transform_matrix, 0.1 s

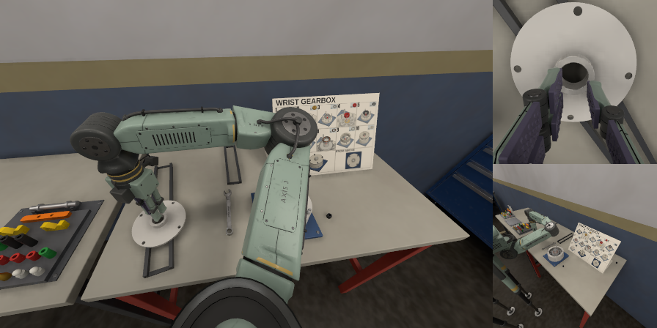R 536 214 75, 0 0 -100, 35 93 0, 24. Base. Head -8 42. Camera 239 -12 488, 73 -10 -67, -14 -99 0
matrix: -0.935 0.355 0.003 0.536 0.355 0.935 0.002 0.214 -0.002 0.002 -1.000 0.075; gripper: 0.024
base: 0.000 0.000 0.000
head: -0.140 0.735

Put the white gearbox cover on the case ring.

matrix: -0.935 0.355 0.002 0.536 0.355 0.935 0.001 0.214 -0.002 0.002 -1.000 0.074; gripper: 0.062
